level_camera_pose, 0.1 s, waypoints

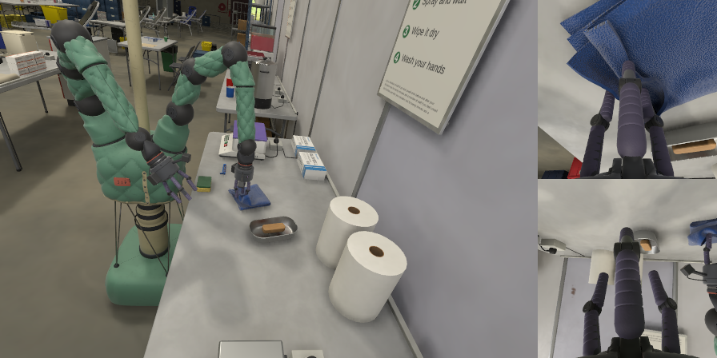R -210 579 776, 66 74 -12, -33 43 84, 67. L -26 719 1020, 0 100 0, 91 0 42, 37. Camera 759, 7 52 85, 99 -14 0
R448645444566574488467543584067 L493680505500600500591500542037

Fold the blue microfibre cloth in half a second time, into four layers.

R448645444566574487468543584067 L493680505500600500591500542043
